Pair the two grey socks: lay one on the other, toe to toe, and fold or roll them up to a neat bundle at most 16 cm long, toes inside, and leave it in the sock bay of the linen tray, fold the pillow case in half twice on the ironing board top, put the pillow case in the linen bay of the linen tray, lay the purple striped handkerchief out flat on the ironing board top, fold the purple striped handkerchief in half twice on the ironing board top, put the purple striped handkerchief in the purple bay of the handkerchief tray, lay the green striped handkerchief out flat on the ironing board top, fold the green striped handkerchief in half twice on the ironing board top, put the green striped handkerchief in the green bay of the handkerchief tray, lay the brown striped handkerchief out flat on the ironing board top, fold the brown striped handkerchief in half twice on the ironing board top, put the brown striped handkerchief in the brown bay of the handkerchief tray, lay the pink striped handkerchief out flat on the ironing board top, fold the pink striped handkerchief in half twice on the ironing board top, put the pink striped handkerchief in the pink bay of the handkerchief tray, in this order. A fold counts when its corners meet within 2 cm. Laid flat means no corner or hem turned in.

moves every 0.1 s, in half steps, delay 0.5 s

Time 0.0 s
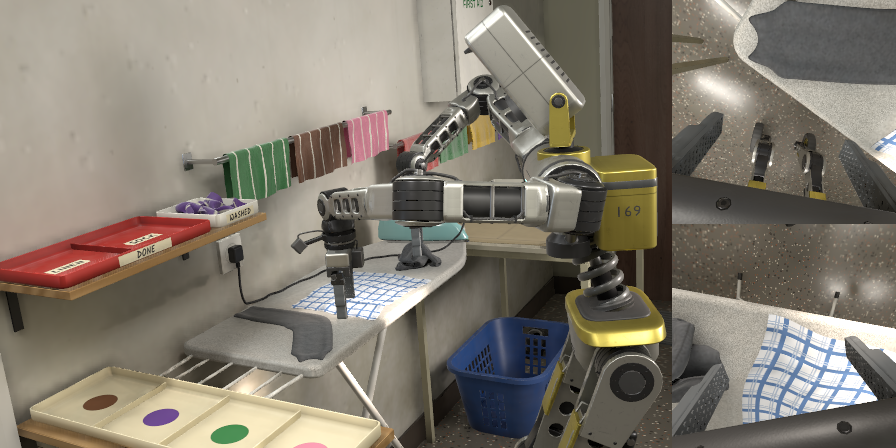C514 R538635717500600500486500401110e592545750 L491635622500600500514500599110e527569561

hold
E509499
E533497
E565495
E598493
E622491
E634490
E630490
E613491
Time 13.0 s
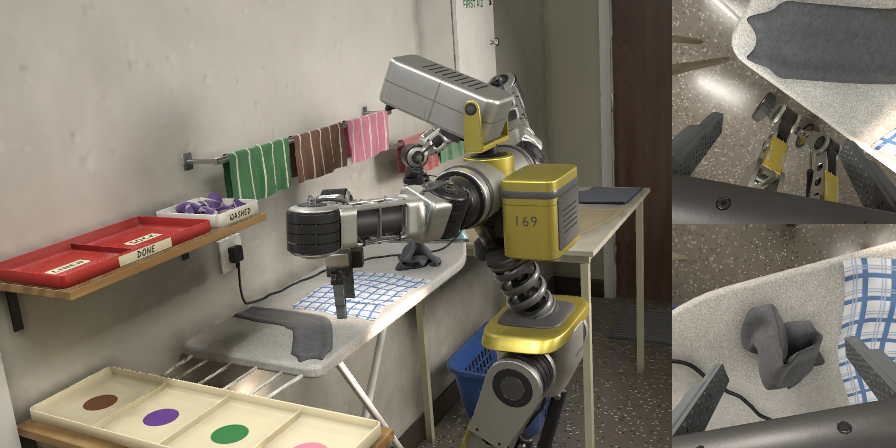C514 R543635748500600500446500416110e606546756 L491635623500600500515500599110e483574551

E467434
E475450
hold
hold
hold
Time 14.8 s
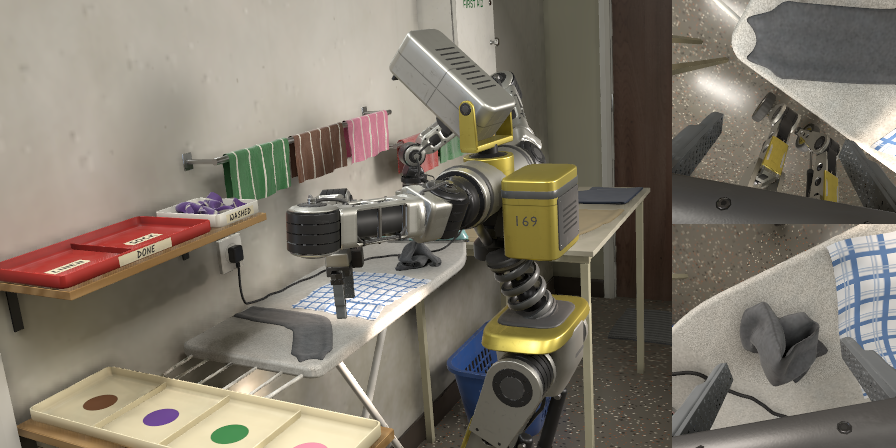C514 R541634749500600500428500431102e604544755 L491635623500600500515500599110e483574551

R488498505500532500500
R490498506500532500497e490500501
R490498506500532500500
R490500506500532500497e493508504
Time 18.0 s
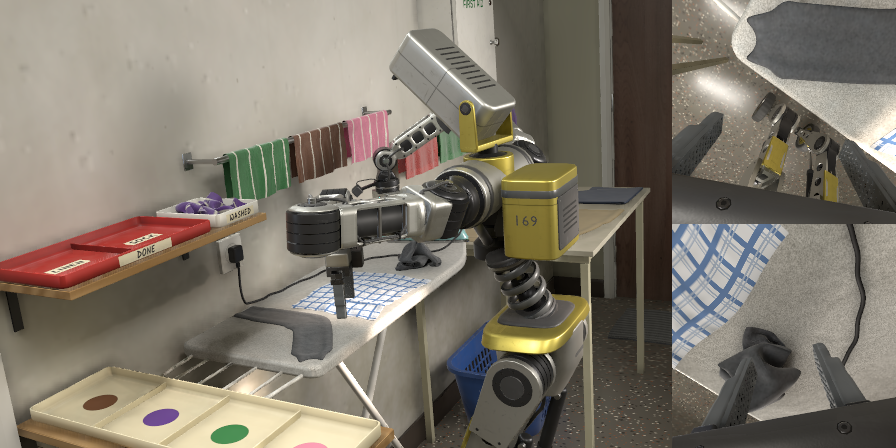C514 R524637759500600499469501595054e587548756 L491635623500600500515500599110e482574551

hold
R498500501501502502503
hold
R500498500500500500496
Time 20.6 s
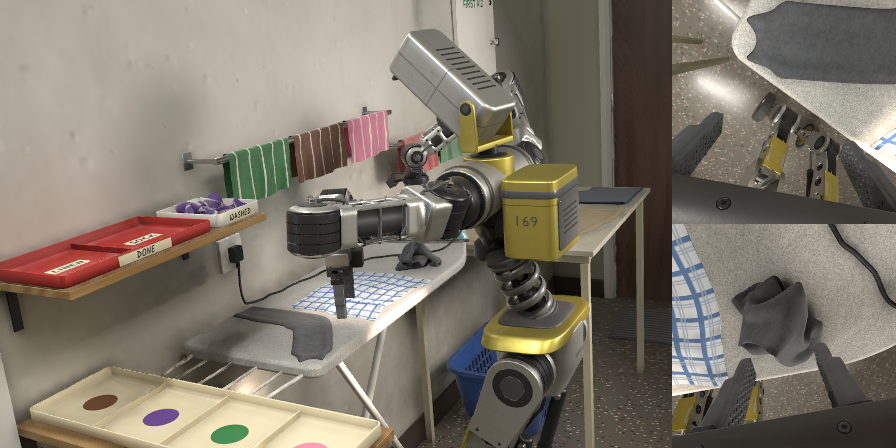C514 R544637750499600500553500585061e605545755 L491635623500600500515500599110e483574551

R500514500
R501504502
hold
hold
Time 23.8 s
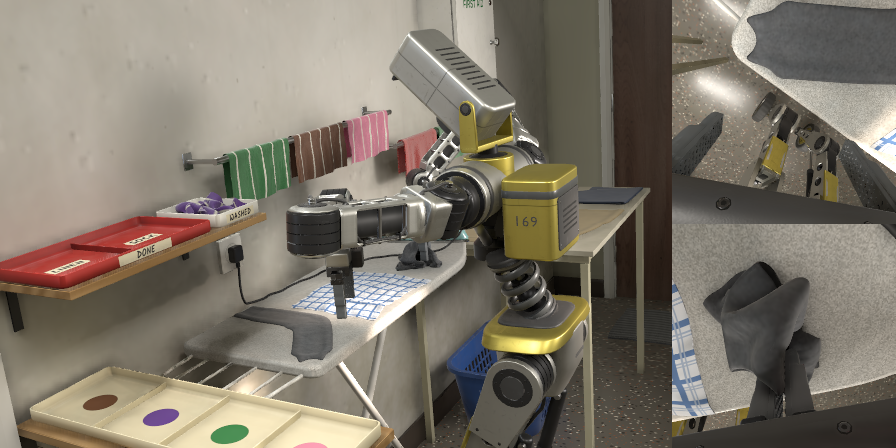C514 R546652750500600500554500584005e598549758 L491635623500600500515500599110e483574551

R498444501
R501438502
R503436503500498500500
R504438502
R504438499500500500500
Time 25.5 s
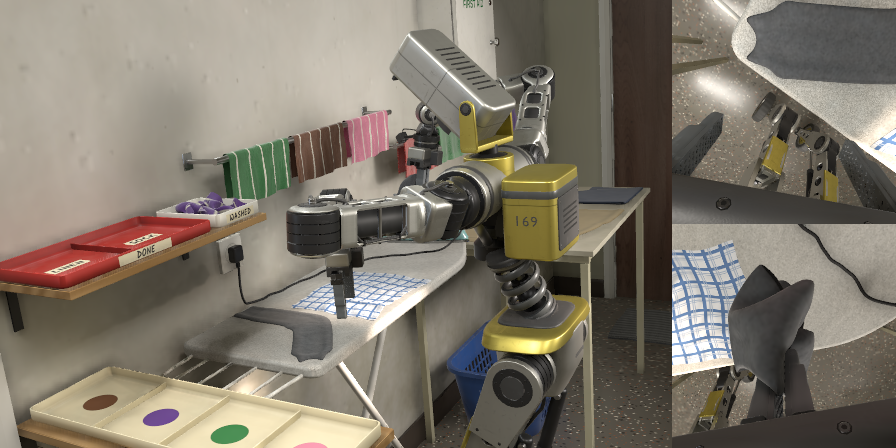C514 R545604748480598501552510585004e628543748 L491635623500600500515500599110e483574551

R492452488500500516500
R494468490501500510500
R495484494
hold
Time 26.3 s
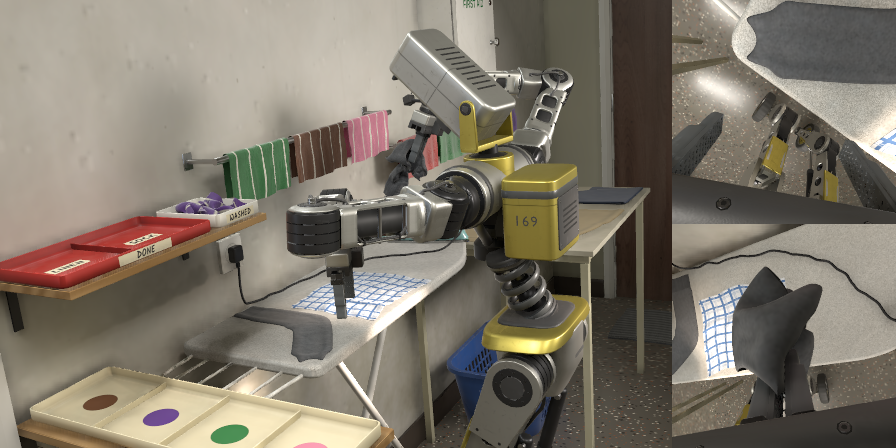C514 R541582742458591503549520585004e635545746 L491635623500600500515500599110e483574551

hold
hold
hold
hold
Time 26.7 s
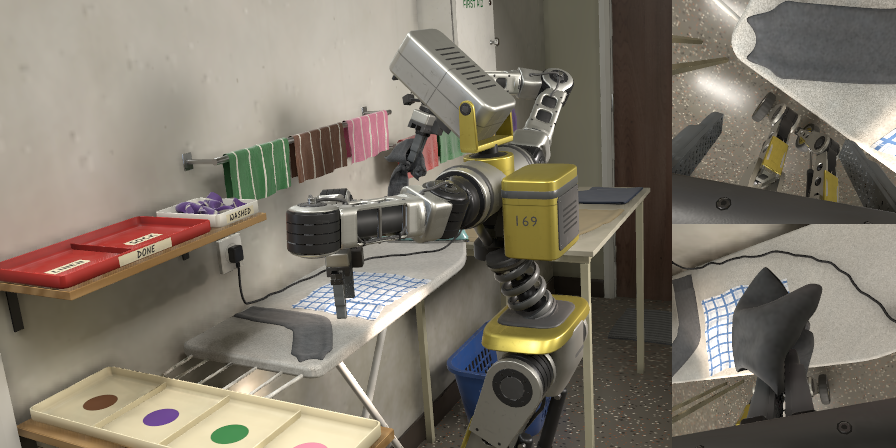C514 R541583742457590502548521585004e635545746 L491635623500600500515500599110e483574551

hold
hold
hold
hold
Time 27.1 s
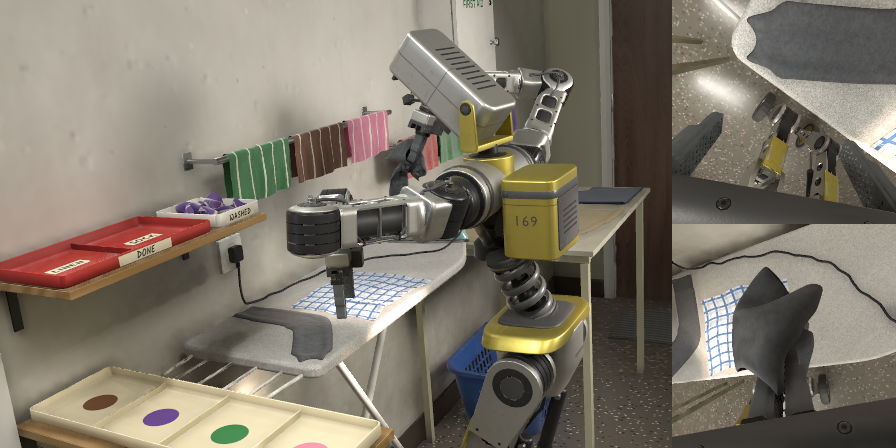C514 R541583742457590502548521585004e635545746 L491635623500600500515500599110e483574551

hold
hold
hold
hold
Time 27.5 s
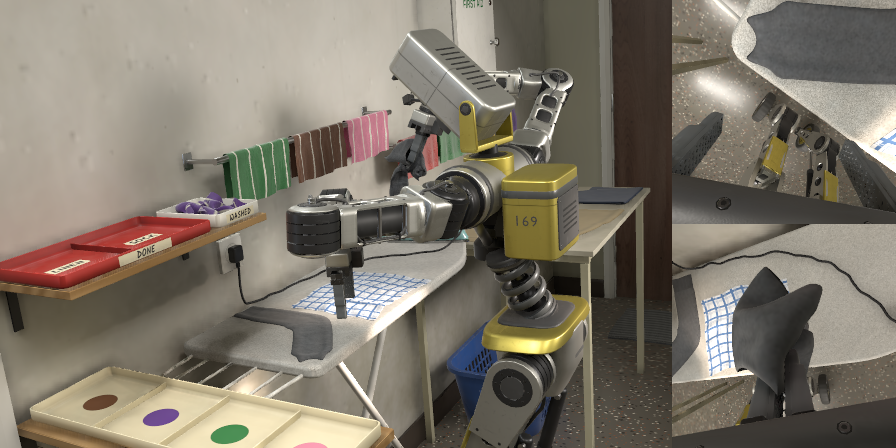C514 R541583742457590502548521585004e635545746 L491635623500600500515500599110e483574551

hold
R496498493500498503500 L501496504503496495500
R491496487499494508500 L502492509508490491495
R486498481501488513500 L501486513511486485500
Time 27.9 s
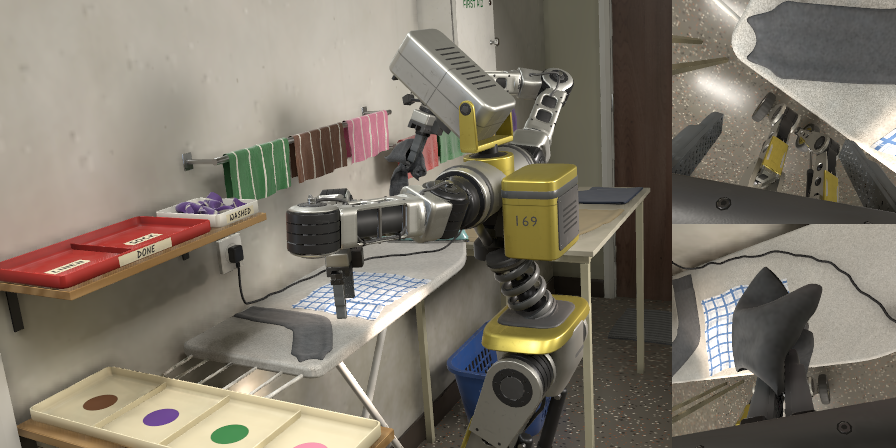C514 R541583742457590502548521585004e635545746 L491635623500600500515500599110e483574551

R480500477499486514500 L502484517514484480497
R479500476499486514500 L503482519516482478500
R482498476500486516500 L503482516516482478497
R482496476499486517500 L505484517514482480500
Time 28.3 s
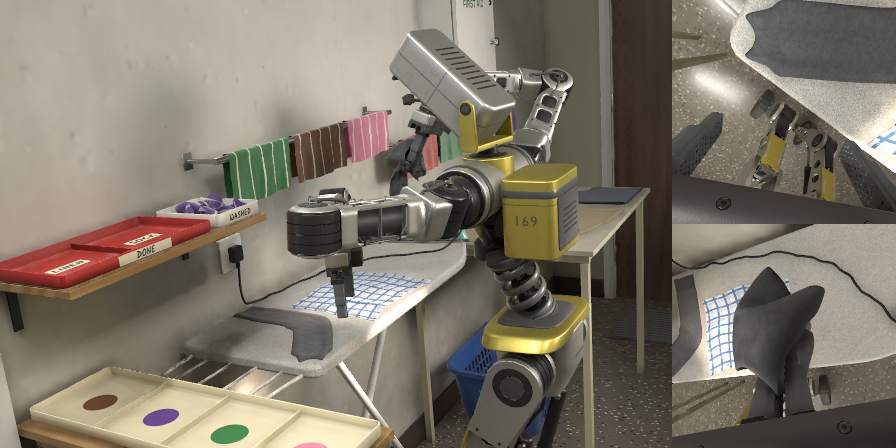C514 R540582741455589501546522586004e635546746 L491634624504600503511497599105e483575550

R480494477499486517500 L503486519514482480497
R480496477500484516500 L503484519516482478500
R482496476500484516500 L503484519516482478497
R483496478499486514500 L503484516514482480500
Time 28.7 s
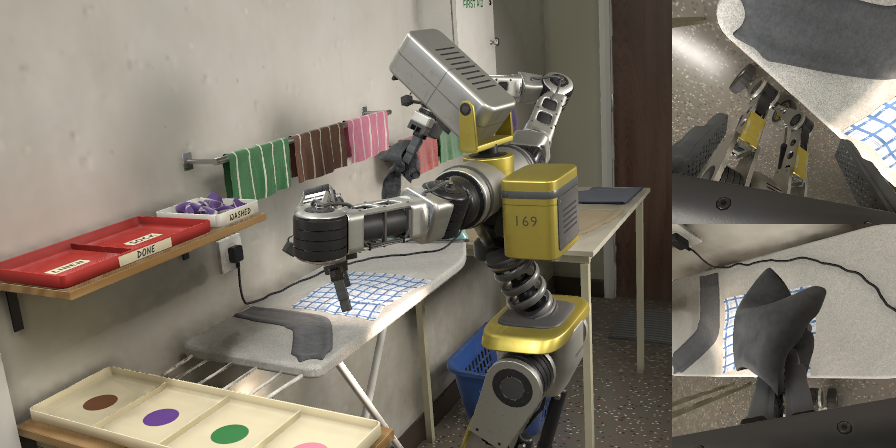C514 R536582736446584496534526590004e636549748 L492630627518597516497485599099e486576547

R484496479499486514500 L502482517514482480496
R483496478500486516500 L500482518516482478500
R481496479500486516500 L503484519516482478497
R483498478499486514500 L505484517514482480500
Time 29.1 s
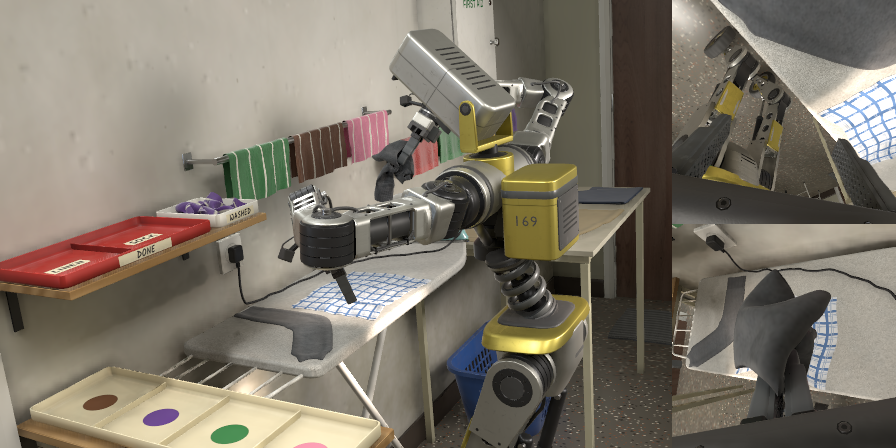C514 R531581730437577489520530593004e636553750 L493627632530591530480476595093e488578544

R483498478499486517500 L505484517514482480497
R483498478499484517500 L503484519516480478500
R483498478500484516500 L503484519516480478497
R483498478500486516500 L502486517514482480500
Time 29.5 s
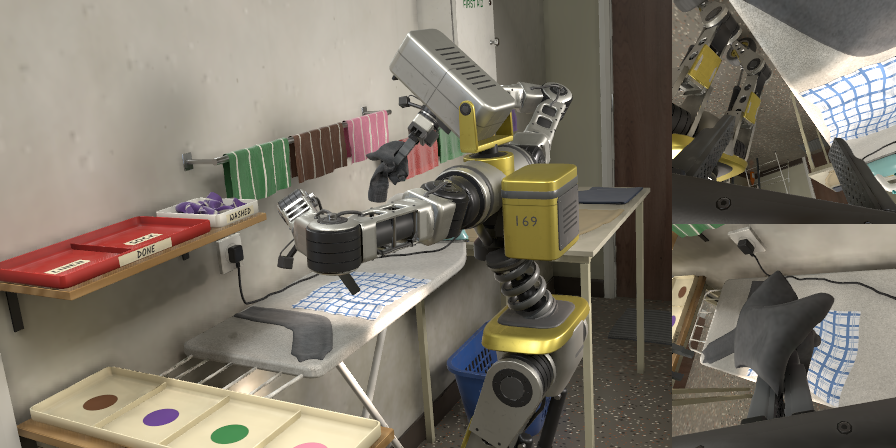C514 R527580726430569482507531595004e635555751 L493623636539581544462470588086e491580542

R483496478500486516500 L502486517514484480497
R483498478499486514500 L503484516516482478500
R483500478499486514500 L502484514516482478497
R483498478500486516500 L503484516514482480500
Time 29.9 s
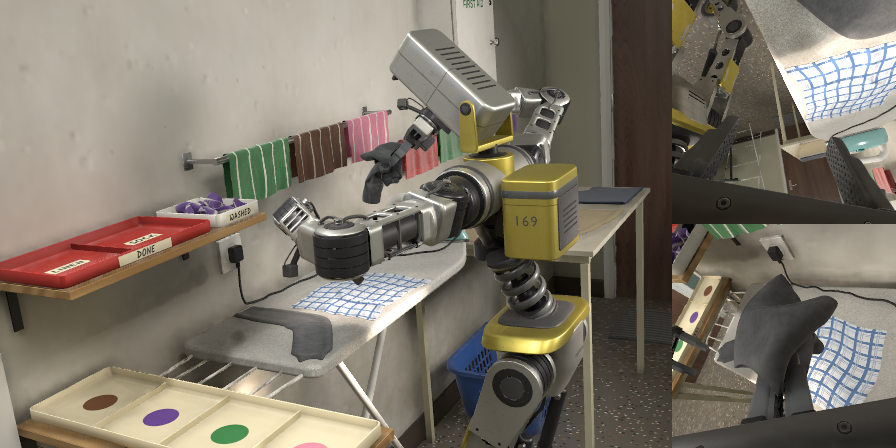C514 R524580721425560474492531595004e634558753 L494619640544568559445468577080e494582539

R481496479500486516500 L503484519514482480497
R481496479500486516500 L505482517516482478500
R481498479500486516500 L503482516517482480497
R483498478499484514500 L503484516515482481500
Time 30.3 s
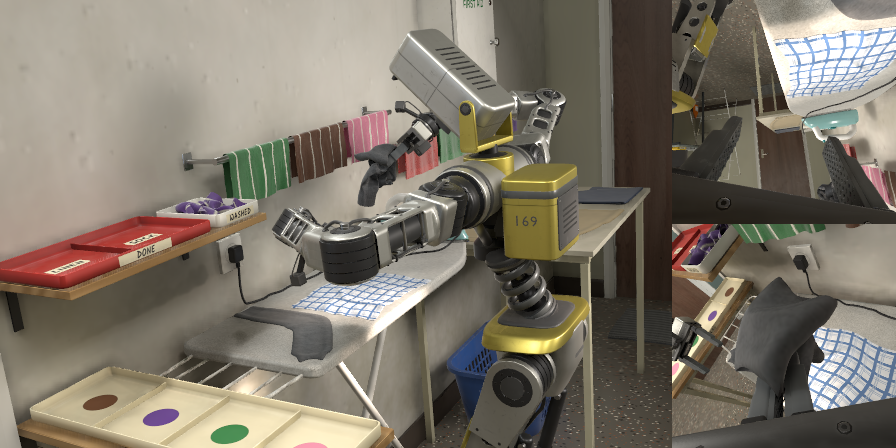C514 R520580716422552466479530593004e632558754 L494616643545553572430471565074e497583537

R484498476499484514500 L503482519514482480496
R484498476499486517500 L503482519516482478500
R483496478499486517500 L503482519516482478497
R481496479500486516500 L502482517516482478500
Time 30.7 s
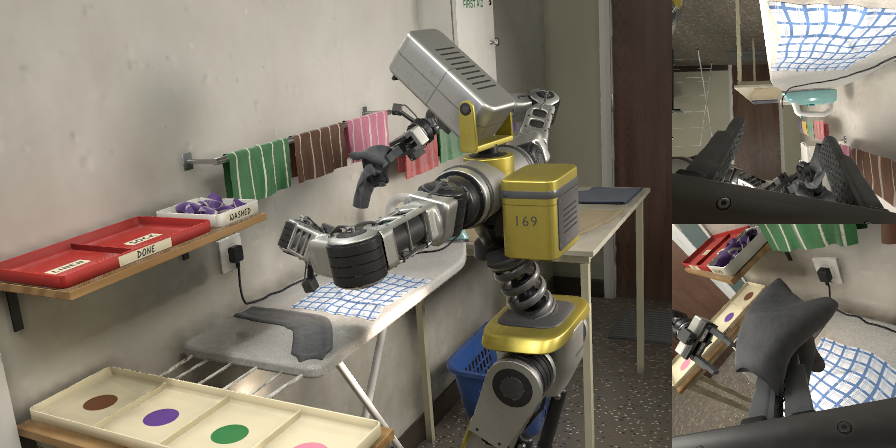C514 R516579711420542457466526590004e628558756 L495612647541537583418476551068e500584535

R481496479500486516500 L503484516514482480500
R484498482499490511500 L502488511511486485500e507510496
R489500488499492508500 L502492509508490491500
hold
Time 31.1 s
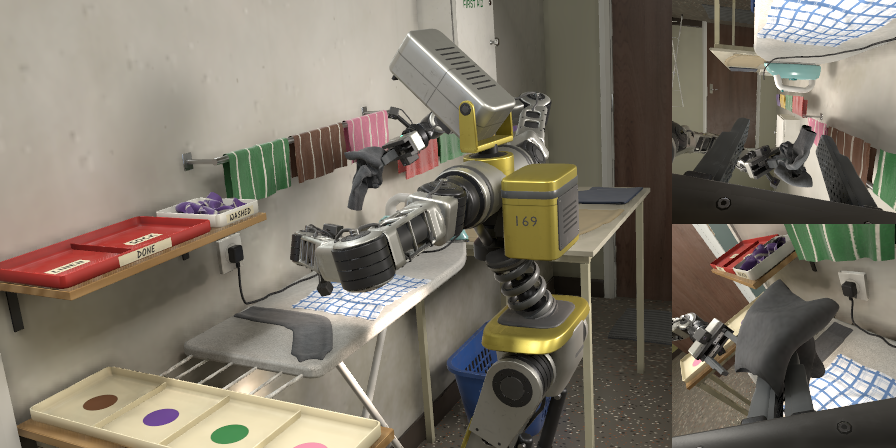C514 R512578706421533448453522585004e623560759 L496608651534521592408485537061e502585534

L500498500502498499503
hold
R502500499 L500500500500500500496
hold
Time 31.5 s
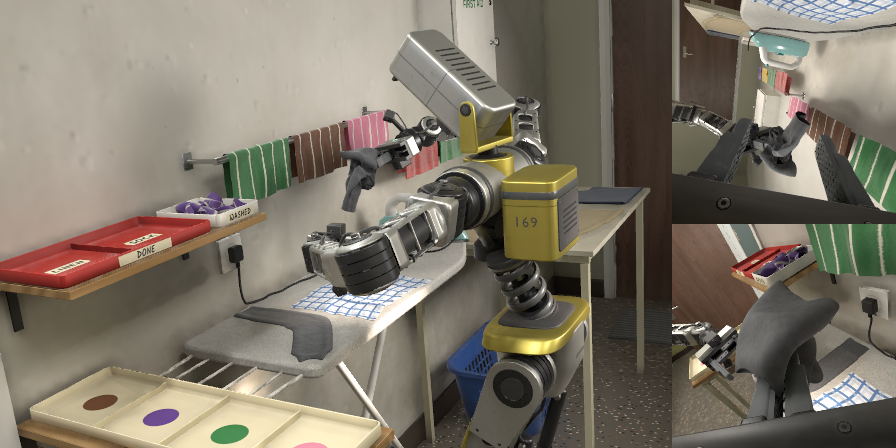C514 R508578702423526442444517581004e617563761 L496606654525510596404494526061e503586533

hold
hold
hold
hold
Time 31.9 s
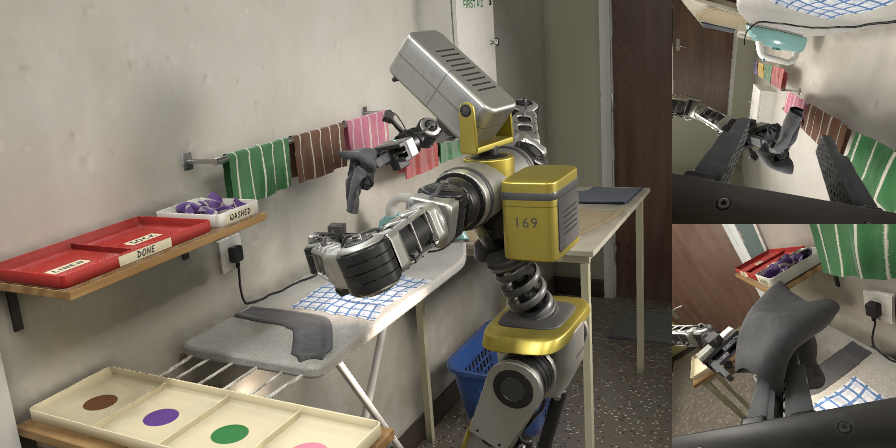C514 R508578702423525441444517581004e617563761 L496605654524509597403494525060e503586533

hold
hold
hold
hold
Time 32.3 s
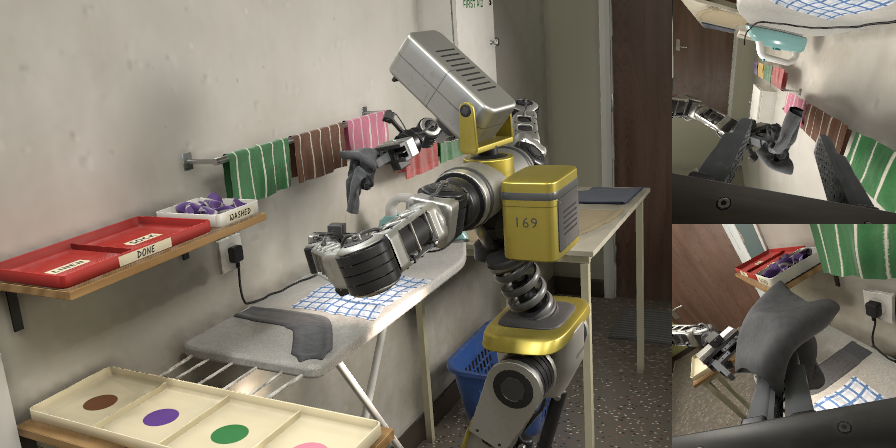C514 R508578702423525441444517581004e617563761 L496605654524509597403494525060e503586533

hold
hold
hold
R502502499498504494500 L498498501500502500500
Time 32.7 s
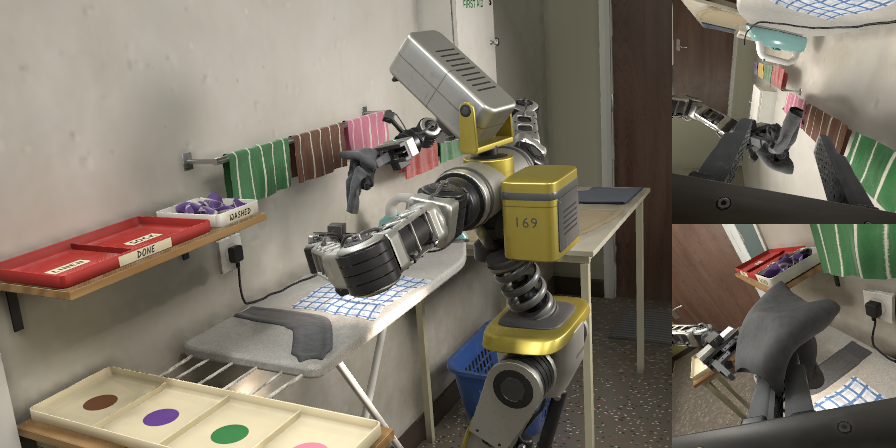C514 R508578702423525441444517581004e617563761 L496605654524509597403494525060e503586533

R502504499495508488500 L498496501502502499500
R502504499493512483500 L497496503502502499500
R504506499489516478500 L495496504
R503506500487518477500 L495496504502502499500
R501506502487520477500 L495496504502504499500
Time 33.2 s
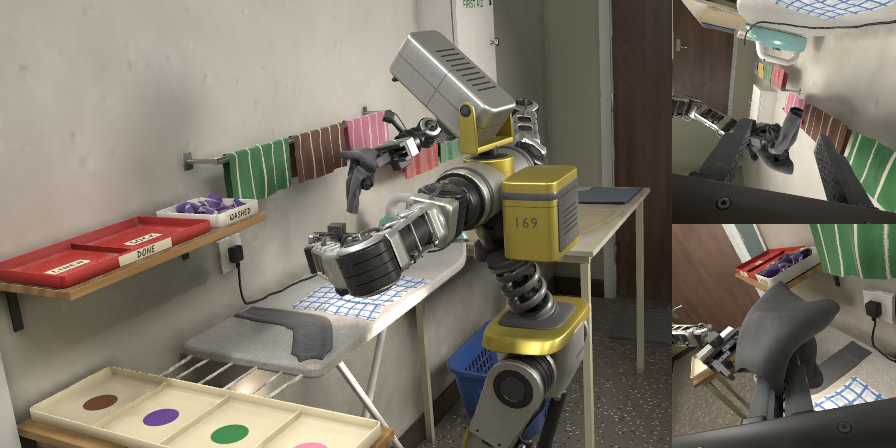C514 R508578702423526442445519582004e618562761 L496605654525509596403494525060e503586533

R503508500489518475500 L495496504
R503506500487518477500 L498496504502502499500
R504506502487518477500 L498498504
R504506502487520477500 L495498504500502500500
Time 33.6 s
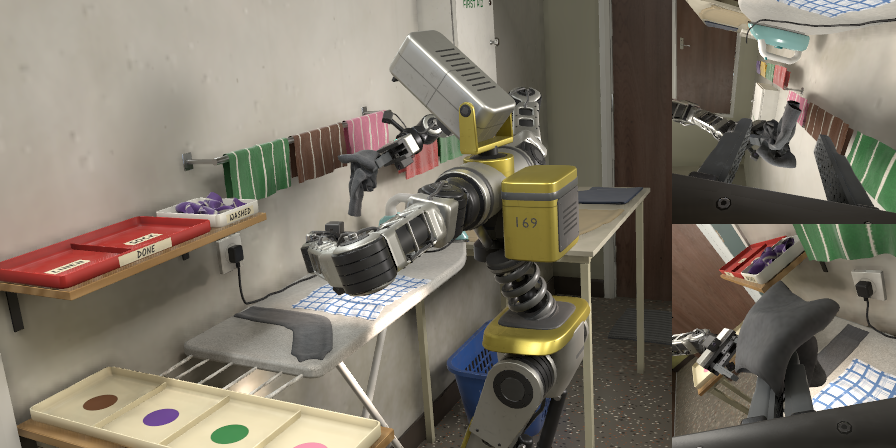C514 R509579702421534449459533585004e619553757 L495604655526508596404495527060e501586534

R504506502487520477500 L495496504502502499500
R504506502487518477500 L497496503502502499500
R503506503487518477500 L497496503500504500500
R503506500487518477500 L498494504502504499500
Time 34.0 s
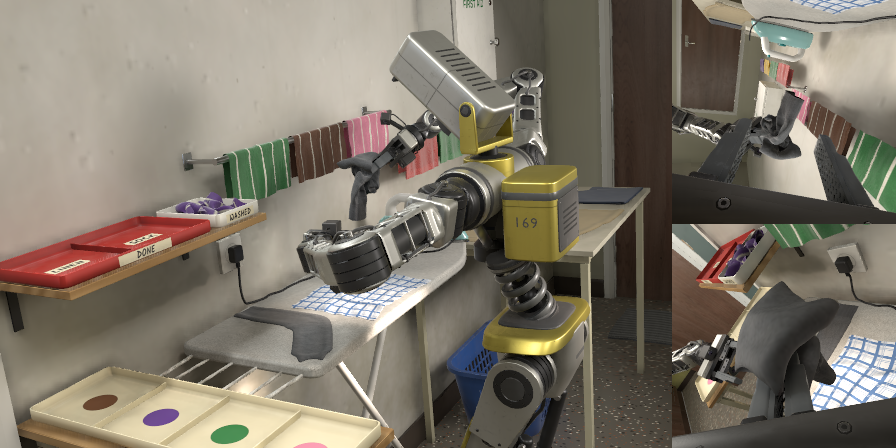C514 R510581702422544456478547586004e619541750 L495604656528507596404495529060e499585535

R503506500489518475500 L498494504
R503506500489518475500 L498496504502502499500
R503506500487518477500 L497496503
R504504502486518478500e488480484 L500496503500502500500
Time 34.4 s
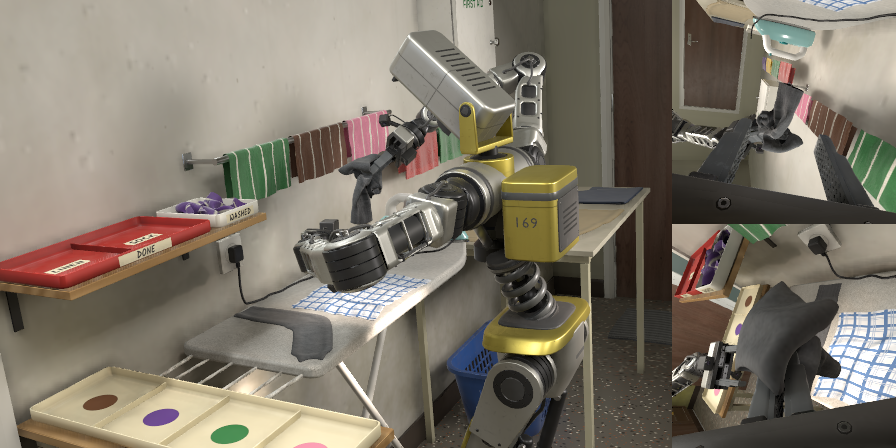C514 R511582702424554463500557582004e618532742 L494603657531506595405496531060e498585537

R504504502487518477500e488484492 L500496503502504499500
R506506500487518477500e486488491 L498496504
R503506500487518477500e486492491 L497496505
R503504500489518478500e485494495 L498494504500502500500
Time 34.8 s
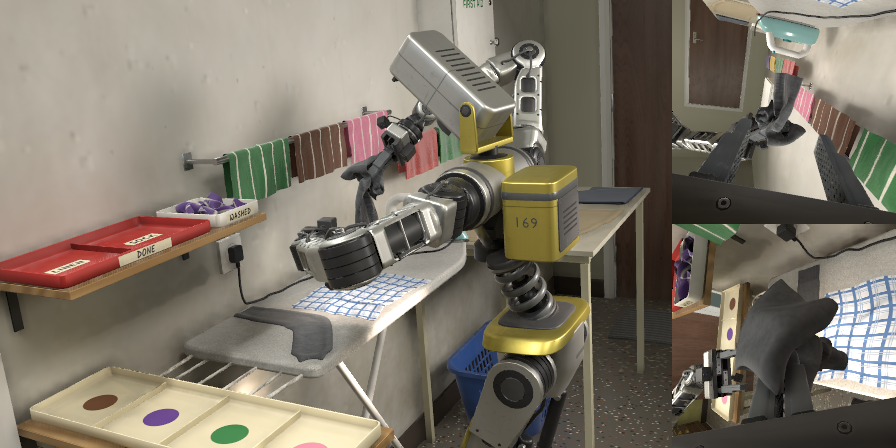C514 R511584702431564467522562575004e616525735 L493602657532505595405496532060e496584538

R504504502490522480500e488490492 L501494504502504499500
R504504505493524483500e492488485 L502496506
R503504503495526486500e494490484 L501496504502502499500
R501504502497530487500e493494492 L500494503
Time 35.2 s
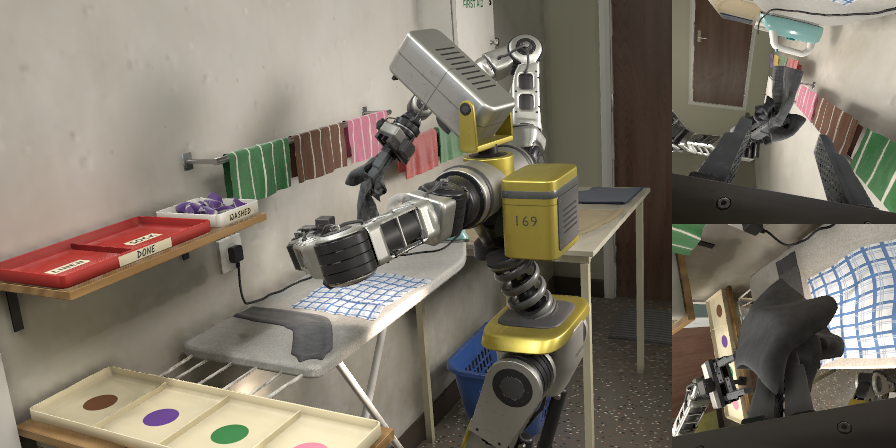C514 R512584702438573469543564564004e613522733 L493601658534504594406497534060e495583539

R501504502497530487500e493498501 L500494506500504500500
R503506500495530488500e490500504 L500494506
R503506503496530490500e488502505 L500496506500502497500
R504506502497530487500e485502508 L501496507500502497500
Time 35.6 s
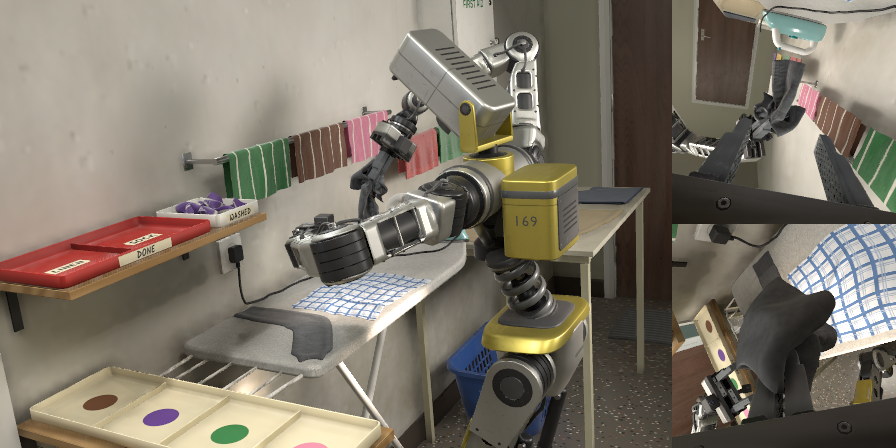C514 R513585703444579476562560551004e611520731 L493600659536503593407497536060e493583540

R503504503497530487500e482504510 L502496509500504500500
R501504504497530487500e481506512 L502496509500504500500
R503504503495530488500e479506513 L501496507
R506504500497530487500e477506513 L501494507502502499500
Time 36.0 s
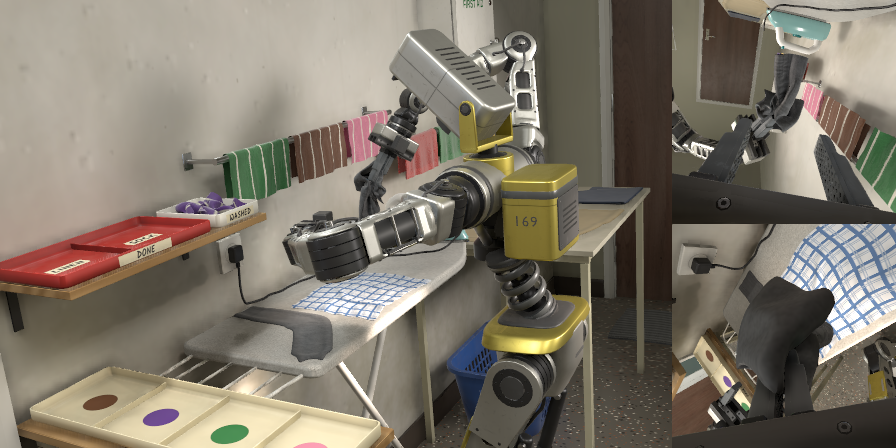C514 R514587703447583486577555533004e609520731 L493598660538502592408498538060e491582542

R506504500497530487500e475508514 L504494507
R504504502498530489500e474510515 L504496507502504499500
R504504502496530490500e471514518 L504494507
R504506502495532488500e468516521 L504494510499502498500
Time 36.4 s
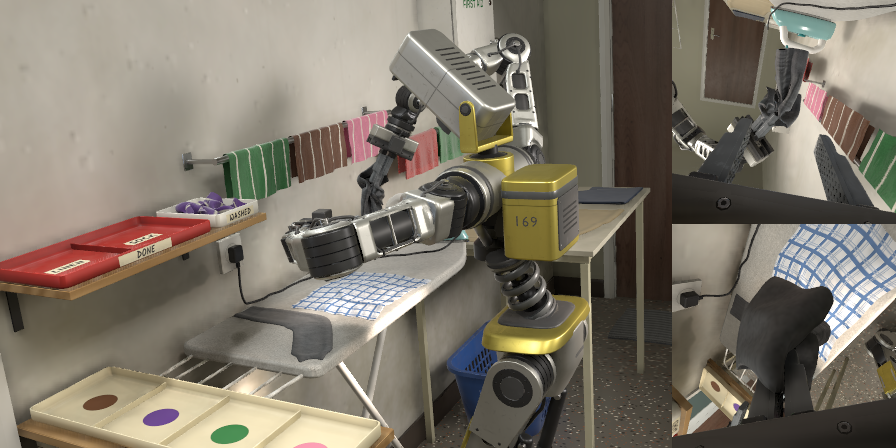C514 R514587704453588495587547513004e605521734 L494597662540502592408499540060e489581544

R505506503497532487500e465518520 L505494512499502498500
R504504505497530487500e463522519 L502494511502504499500
R503504503497528487500e463526522 L504496510
R503504503497528487500e459530523 L505496512500502500500
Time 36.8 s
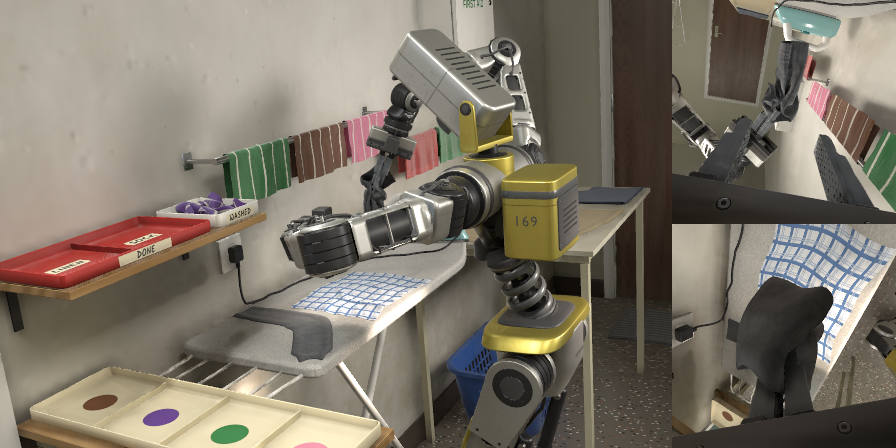C514 R515588704461592503592539492004e599523737 L494596664542501591409499542060e487581545

R504504502497530487500e457534527 L505496509500502500500
R503504503496528490500e456542528 L505496509502502499500
R503504503498522491500e460542524 L504496507500502497500
R503502503499516493500e471536518 L502498506
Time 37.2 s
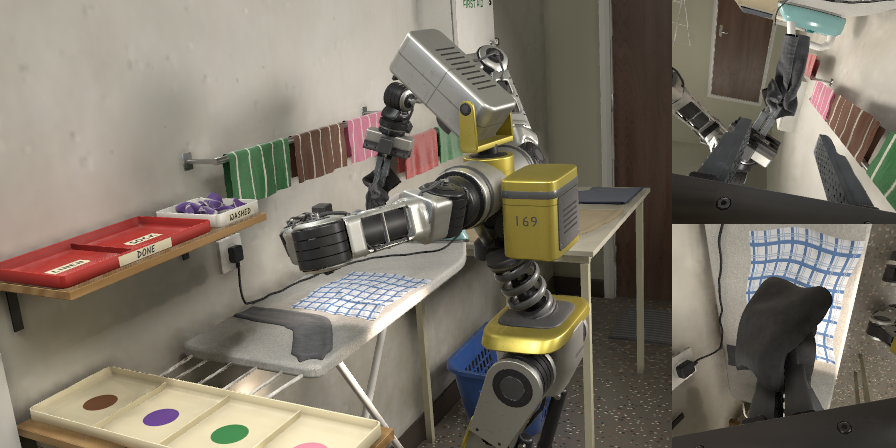C514 R516589705471595509590530469004e590528742 L495595666544500590410500544060e485580548

L501498502500502500500
R500500500499502498500
R500498500 L500500500
hold
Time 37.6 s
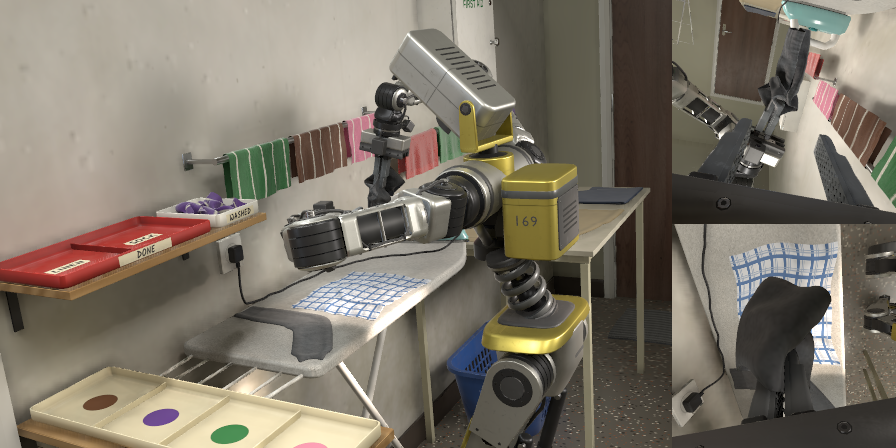C514 R517590706481598511584522451004e581537747 L496594668546500589411500546060e483579550

hold
hold
hold
hold
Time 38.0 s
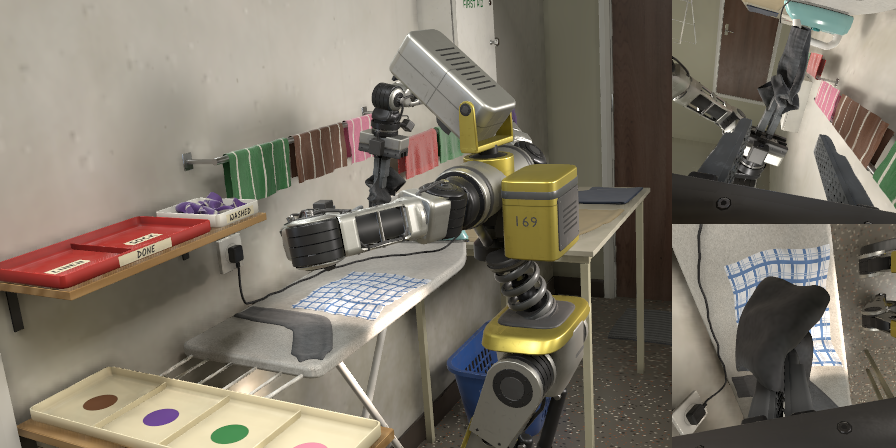C514 R517590706483598511583520448004e579539748 L496594669547500588412500547060e483579550

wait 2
L501500502500500500503
L508504512
L516508521500500500492
R500500500500502500500 L525508531e480496528
L530510540500500500497
L533512546
L533512546
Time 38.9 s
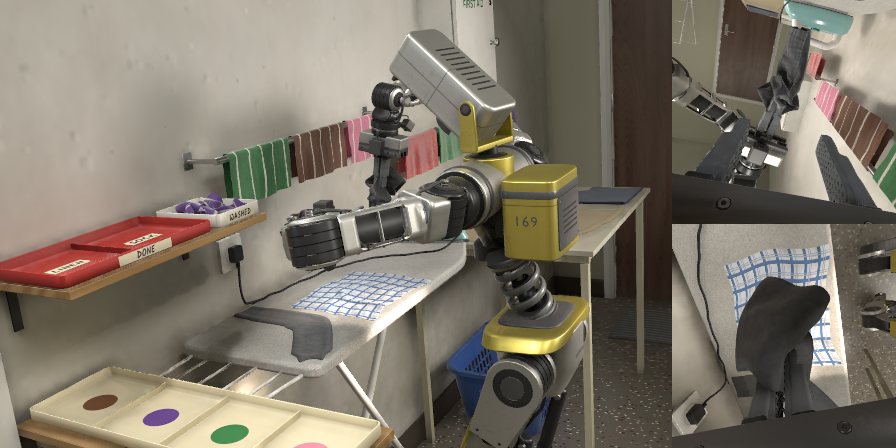C514 R517590706483598511583520448004e579539748 L497594670547500589411500547063e482579551

L530506546
L528502547
L528504547
L530504549500498500503
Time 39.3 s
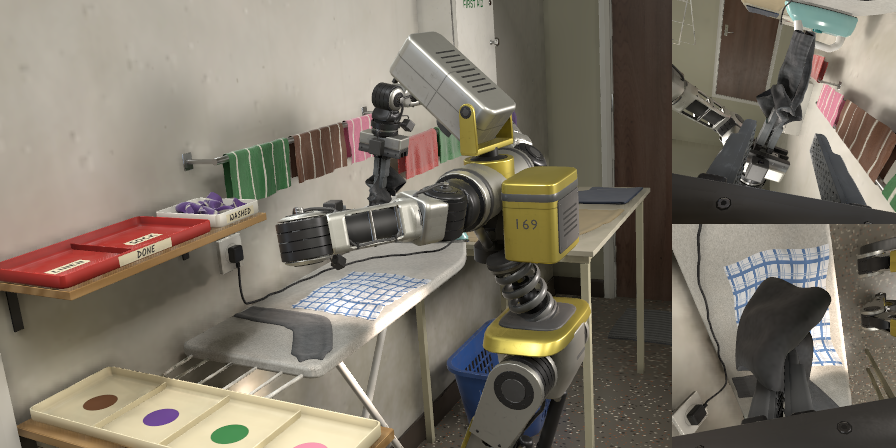C514 R517590706483598511583520448004e580540748 L503597678547500588412500547052e476580560

L525502550
L521500545501500502495
L516500536
L510502526
